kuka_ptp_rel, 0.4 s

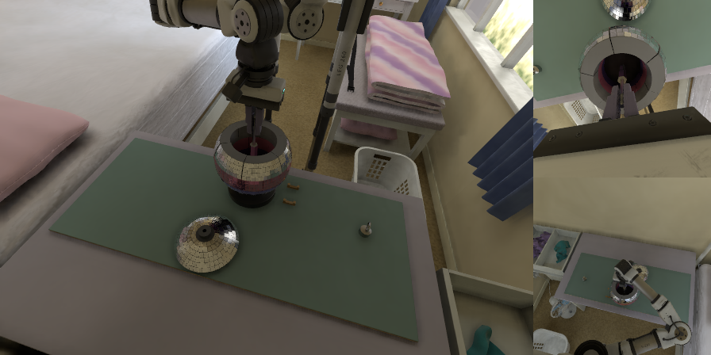R joints 65 93 -76 124 -79 100 60, 629 -23 239, 0 0 -100, 0 -100 0, 7. Torso joints 645. Base. Camera 1069 97 604, -64 -12 -76, -26 96 7

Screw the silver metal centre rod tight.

PTP_REL {A1 0.00, A2 0.00, A3 -0.01, A4 0.00, A5 0.00, A6 -0.02, A7 0.27}
GRIP(22.3)
